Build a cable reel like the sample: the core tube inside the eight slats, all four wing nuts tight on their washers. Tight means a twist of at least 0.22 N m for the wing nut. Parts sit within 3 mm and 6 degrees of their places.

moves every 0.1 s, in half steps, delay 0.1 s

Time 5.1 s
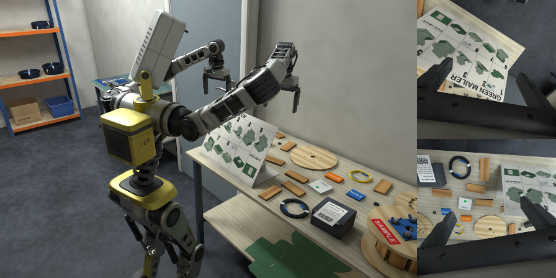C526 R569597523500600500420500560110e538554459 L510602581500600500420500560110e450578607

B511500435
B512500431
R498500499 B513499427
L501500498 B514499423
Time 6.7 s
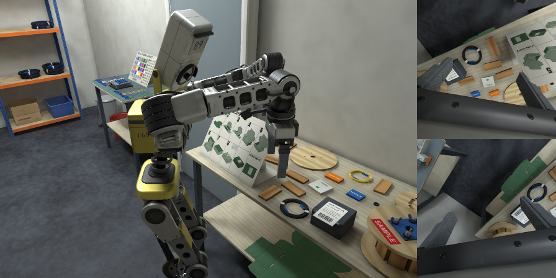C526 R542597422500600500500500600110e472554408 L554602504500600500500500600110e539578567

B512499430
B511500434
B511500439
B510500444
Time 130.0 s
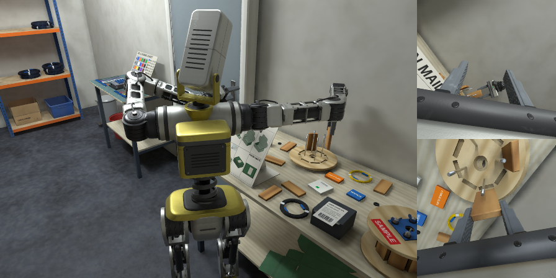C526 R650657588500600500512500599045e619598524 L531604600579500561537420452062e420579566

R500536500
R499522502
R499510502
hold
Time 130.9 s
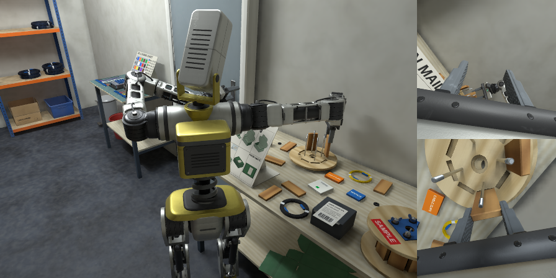C526 R650666588500600500512500599045e619599525 L531604600579500561537420452062e420579566

R502508497
R503508495
R502506497
R503504499
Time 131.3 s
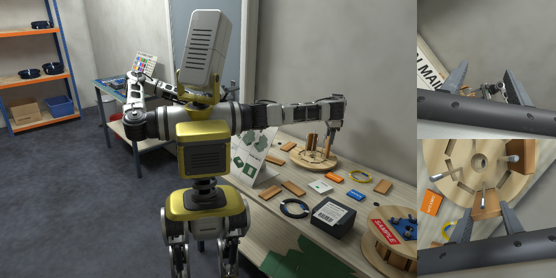C526 R650668588500600501512499599045e619599524 L531604600579500561537420452062e420579566

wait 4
R499502502
hold
R498504503502502501500
R498508503
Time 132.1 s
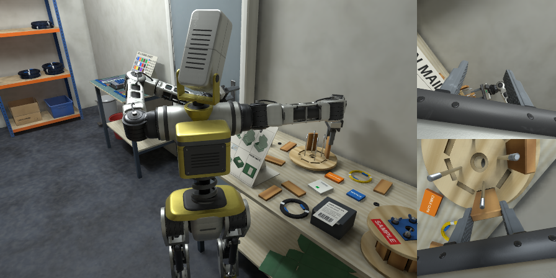C526 R650668588501600501512499599045e619599524 L531604600579500561537420452062e420579566

R499510502500500500500
R502508501
R502506501
R500506500
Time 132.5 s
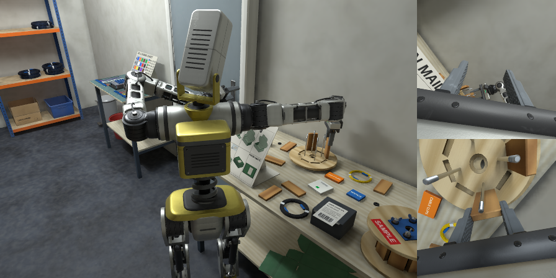C526 R650670588500600501513499599045e619599525 L531604600579500561537420452062e420579566

hold
hold
R501506503
hold
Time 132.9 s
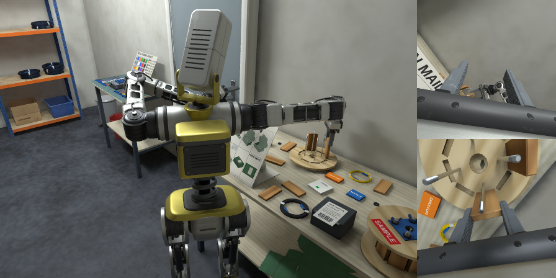C526 R650670588500600501513499599045e619599524 L531604600579500561537420452062e420579566

hold
hold
hold
R500504500
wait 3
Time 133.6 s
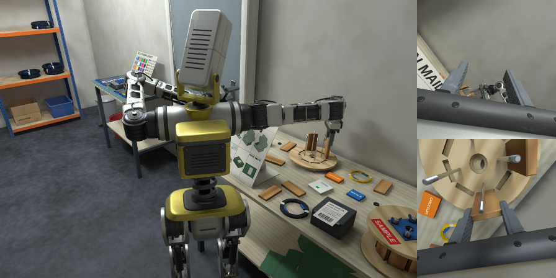C526 R650670588500600501513499599045e619599524 L531604600579500561537420452062e420579566

R500504500500500500514
R500504500500500500513
hold
R500500500
hold
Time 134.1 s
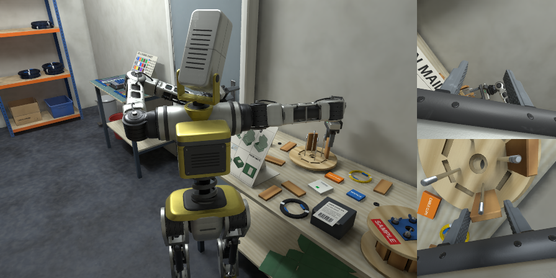C526 R650670588500600501513499599058e619599524 L531604600579500561537420452062e420579566

hold
R502492501
R502484501
R500470500
R497460501
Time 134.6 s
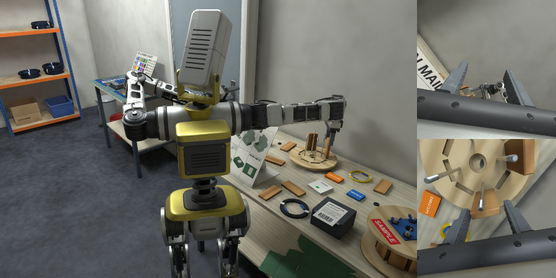C526 R650668588500600501513499599058e619599524 L531604600579500561537420452062e420579566

R499450502
R499446502500496500500
R494452501500492500500
R490466505500486500500
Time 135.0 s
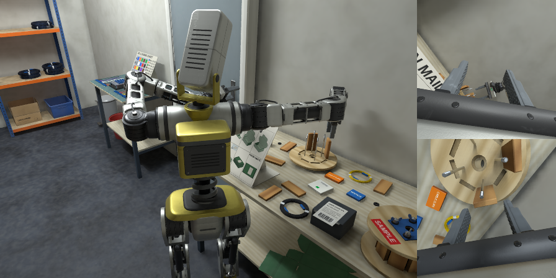C526 R650657589500600502511498599058e619598523 L531604600579500561537420452062e420579566

R485480509501478498500
R480490513501472498500
R478496512500470500500
R475498513502468501500
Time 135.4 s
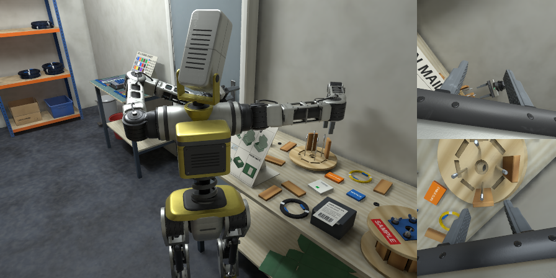C526 R646653590501600502494498600058e619597522 L531604600579500561537420452062e420579566

R475500513503468499500
R477500514501468498500
R476500515501468498500
R475502517500468500504
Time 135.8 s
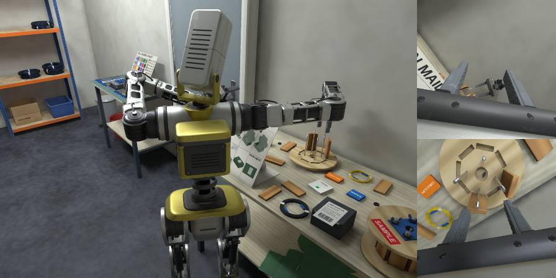C526 R641653593501600503470497595058e619597522 L531604600579500561537420452062e420579566

R477502514500468500500
R479502515501468498497
R479500515503468499500
R476500515503468499500
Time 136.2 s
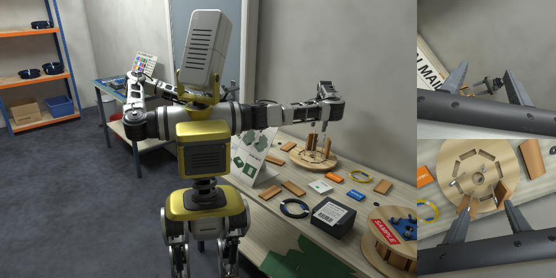C526 R636653597501600504448497585059e619598524 L531604600579500561537420452062e420579566

R476500515501468498500
R477498514500468500500
R477500514500468500500
R476500515503468499500
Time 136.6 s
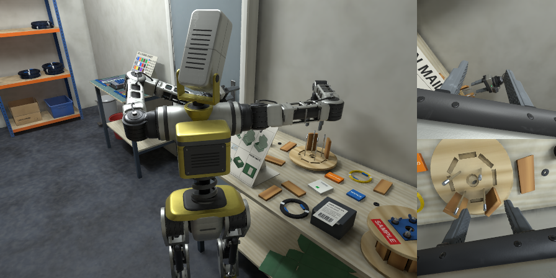C526 R631653600500600505429496571059e618598526 L531604600579500561537420452062e420579566

R476502515501468498500
R477500514500468500500
R477500514500468500500
R477500514503468499504
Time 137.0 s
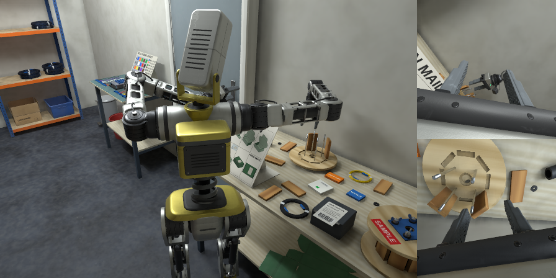C526 R626653603499600506414496552059e618599528 L531604600579500561537420452062e420579566

R477500514503468499500
R477500514501468498500
R474500514501468498497
R474500514501468498500
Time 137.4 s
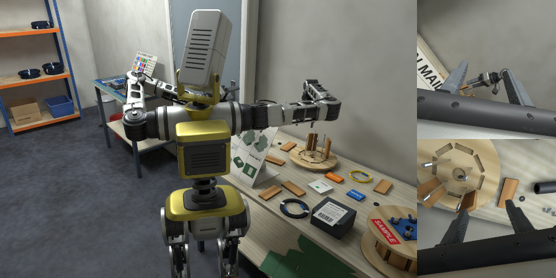C526 R621653606499600507405497530061e617600530 L531604600579500561537420452062e420579566

R474500514500468500500
R477500514500468500500
R477500514501468498500
R475500513503468499500
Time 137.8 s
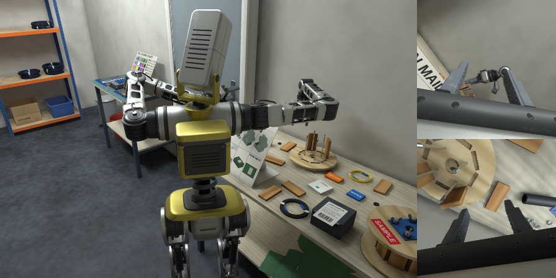C526 R616653609498600507400497506060e617601533 L531604600579500561537420452062e420579566

R475498513503468499500
R475500513501470498500
R474500514500468500500
R476500515500468500504e495498518
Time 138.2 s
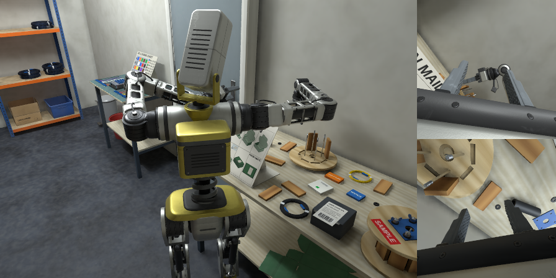C526 R610653612497600507402498482060e616602535 L531604600579500561537420452062e420579566

R477500514501468498500
R477500514503468499497
R477502514503468499500
R477502514501468498500
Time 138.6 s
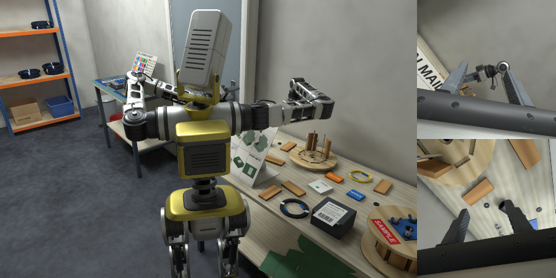C526 R605653615495600508409499459061e614602538 L531604600579500561537420452062e420579566

R476502515501468498500
R476502515500470500500
R473510516500470500500
R472522518502472501500
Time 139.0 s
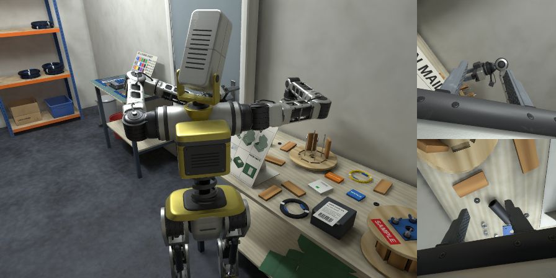C526 R600654618494600507421500439061e613603542 L531604600579500561537420452062e420579566

R470538524502474501500
R469548530502476501500
R467554536503476502500
R468560539503478502500
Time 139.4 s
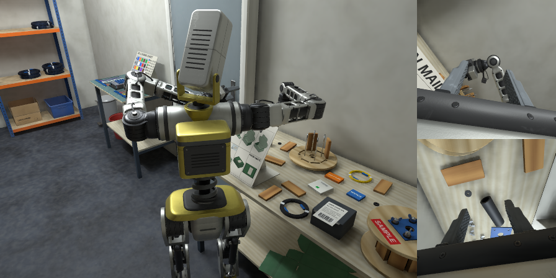C526 R593662624492599507434500425061e610606548 L531604600579500562537420453062e420579565

R468562539503478502500
R466562538503478502500
R469556533503482502500
R475548527502484501500
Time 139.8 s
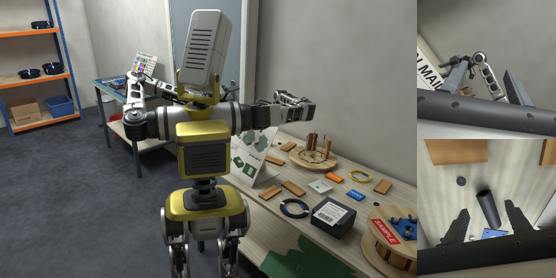C526 R586675632489599507448500415061e603612556 L531604600579500562537420453062e420579565

R484534518502488501500
R489524510502492501500
R495510504
hold
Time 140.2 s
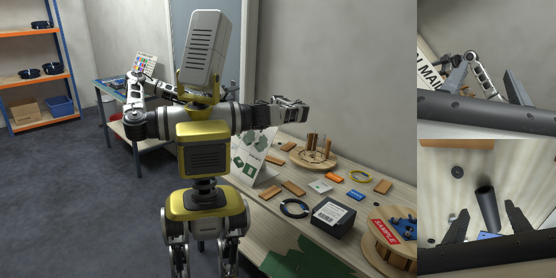C526 R583682635488599507455500411061e598616560 L531604600579500561537420452062e420579565

hold
R500500500
Re501490503
Re501482506
Re501478506
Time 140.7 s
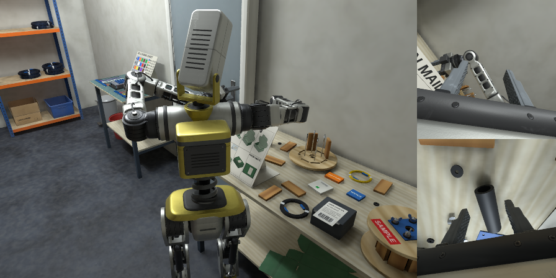C526 R583682635488599507455501411061e598615561 L531604600579500561537420452062e420579566

Re501476506
Re500474507
Re500476507
Re499476509
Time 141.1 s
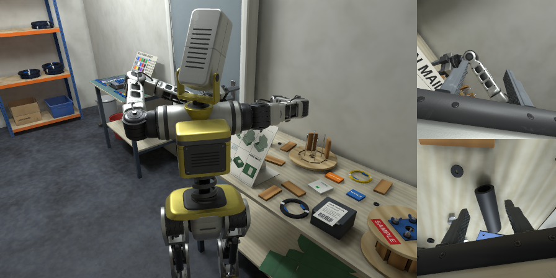C526 R583682635488599507455501411061e598610562 L531604600579500561537420452062e420579566

Re497476508 L500500500
Re496476509
Re496478507
R500500500
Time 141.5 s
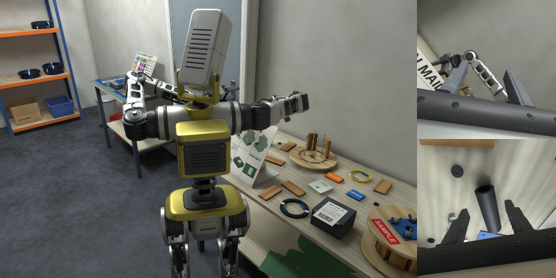C526 R583682635488599507454501411061e597605563 L531604600579500561537420452062e420580566

hold
hold
hold
R501504498
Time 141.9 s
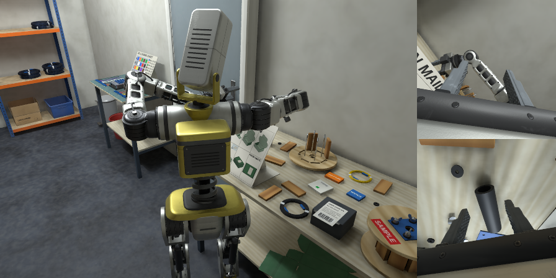C526 R583682635488599507454501411061e597603564 L531604600579500562537420453062e420579566

R501510498
R501518498
R498526499
R500532500
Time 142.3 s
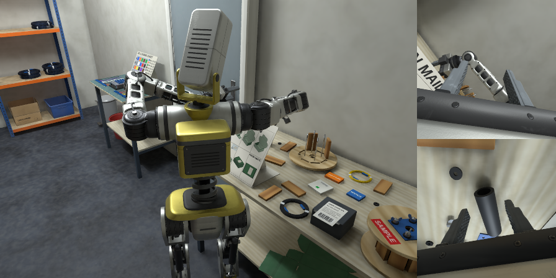C526 R583685635488599507455501411061e597604564 L531604600579500561537420452062e420579566

R503534499497502501500
R504534498
R501530498500500500500
R501520498
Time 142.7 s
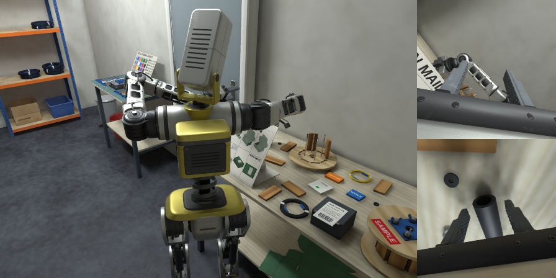C526 R584692635487599506454499411061e595608565 L531604600579500561537420452062e420579566

R503512499
R500506500
hold
hold
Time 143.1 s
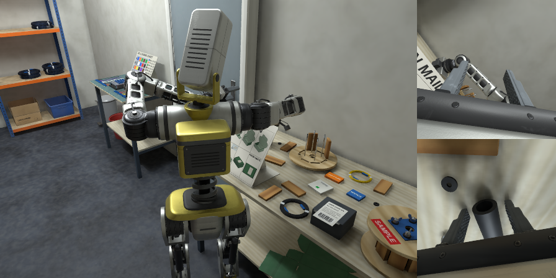C526 R584695635487599506454500411061e594610566 L531604600579500561537420452062e420579566

hold
R500500500500500500460
R500500500500500500460
R500500500500500500460
R500500500500500500490
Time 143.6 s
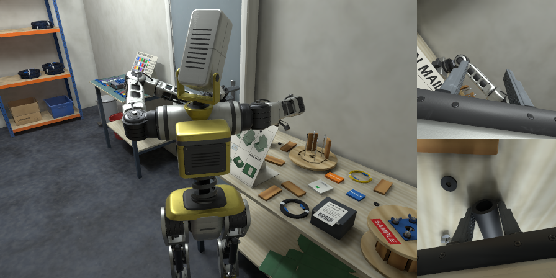C526 R584695635487599506454500411037e594610566 L531604600579500561537420452062e420579566

R500500500500500500490
R500500500500500500490
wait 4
R503494499
R503486499
R500474500e508480498
R498462499e510472495
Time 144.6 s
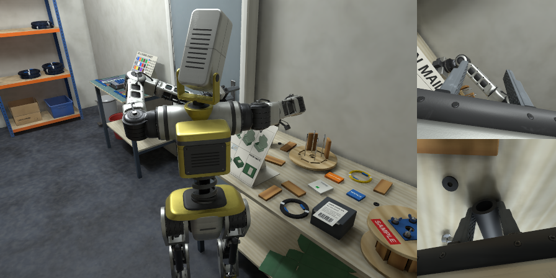C526 R584693634488599506454500411037e595609565 L531604600579500561537420452062e420579566

R500446496500502500500
R502436494501504503500
R501432491501506503500
R499424490501508503500
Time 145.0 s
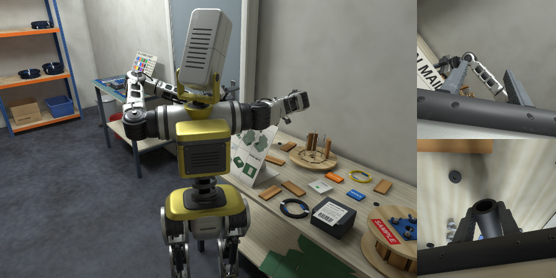C526 R584683634487599507453500412037e598603563 L531604600579500561537420452062e420579566

R499422487501510503500
R501422484501510503500
R496424483502510504500
R494424484504510505500e520472473
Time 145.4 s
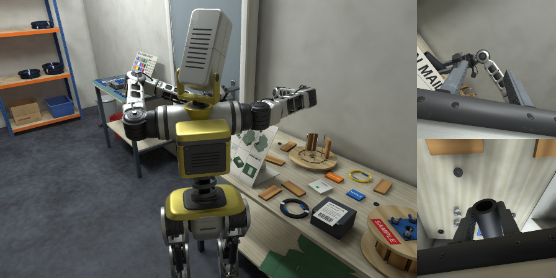C526 R584667631486599509447500415037e604597557 L531604600579500561537420452062e420579566

R490424482505510508500
R487424480506510509500
R484424480506510509500
R483424482508510510500
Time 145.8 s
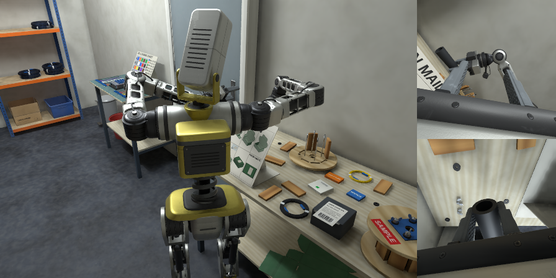C526 R582650627482597514440501420037e609592549 L531604600579500561537420452062e420580566

R483424482507512512500
R484424480507512512500
R484424480508510510500
R481428481510510511500
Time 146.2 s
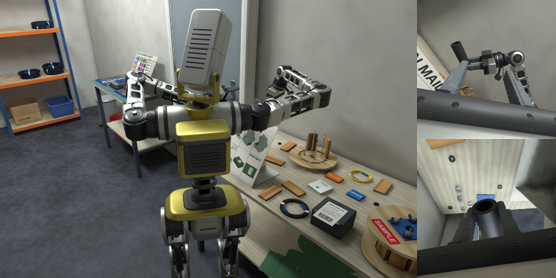C526 R578634623477595521434500425037e612591543 L531604600579500561537420452062e420580566

R475432479510510511500
R471438474510510511500
R462452471511510512500
R452468467514508516500
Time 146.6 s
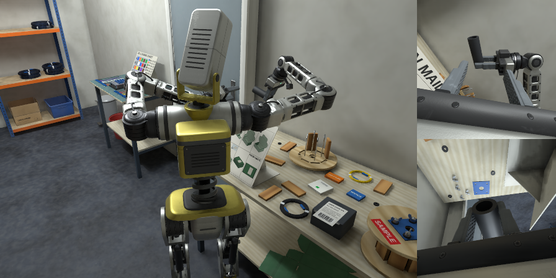C526 R573619618472591530428500430037e614591538 L531604600579500561537420452062e420580566

R440482464516506515500
R433492459518506516500
R432496458518506516500
R434496458517504518500
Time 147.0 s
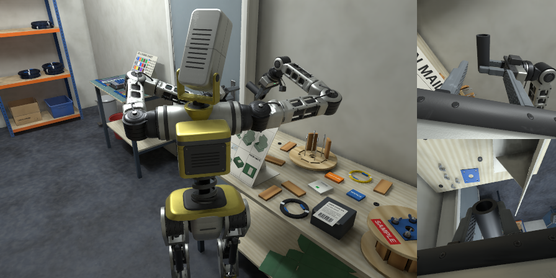C526 R561614611464583542424501435037e617594530 L531604600579500561537420452062e420580566

R441496462516504515500
R450498467513504513500
R463498476509502508500
R478498486506502506500
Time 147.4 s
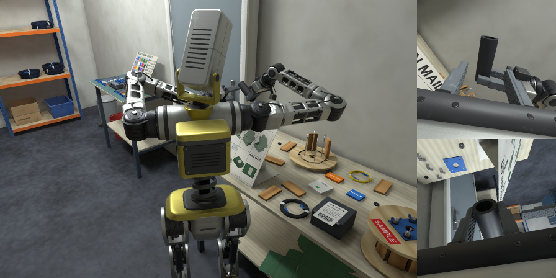C526 R549614602458573553422500438037e619597524 L531604600579500561537420452062e420579566

R490500493
R497500498502500501500
hold
hold
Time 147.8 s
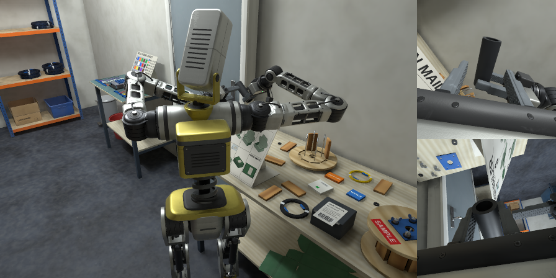C526 R545613600456571555421499438037e619597522 L531604600579500561537420452062e420579566

R497500498
R492500495
R483500486
R477500480
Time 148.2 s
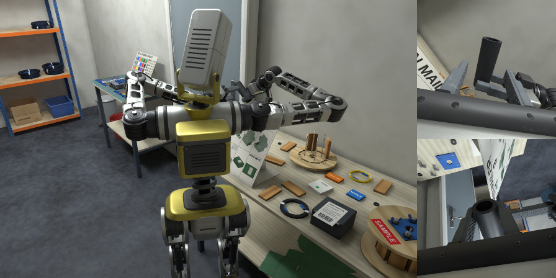C526 R544613600456571556421499438037e619597523 L531604600579500561537420452062e420579566

R469502475
R465502473
R467502474
R473502480
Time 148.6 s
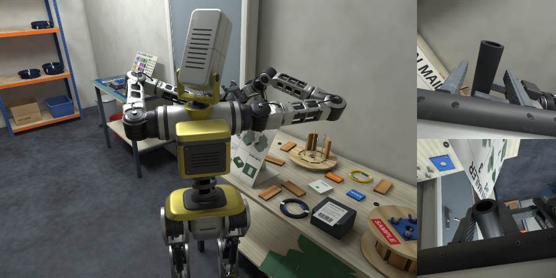C526 R538614594456571556421500438037e619596524 L531604600579500561537420452062e420579566

R481500485
R487500491
hold
R498500499
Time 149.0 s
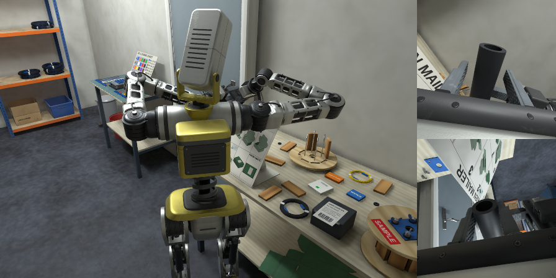C526 R534614592456571556421500438037e618595527 L531604600579500561537420452062e420579566

hold
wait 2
L500500500500500500460
L500500500500500500460
L500500500500500500460
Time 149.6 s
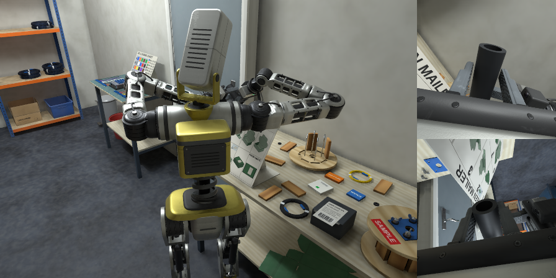C526 R534614592456571555421500438037e618595527 L531604600579500562537420453037e420579566

L500500500500500500490
L500500500500500500490
L500500500500500500490
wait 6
R500500500500500500523
hold
hold
hold
hold
hold
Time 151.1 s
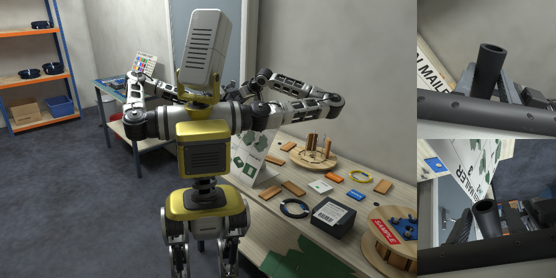C526 R534614592456571555421500438061e618595527 L531604600579500562537420453037e420580566

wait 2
R501498498 L500498500497500498500
R502496497 L500498500492500495500
R506492494 L500500500486500489500
R507488493498500499500 L500500500480500483500
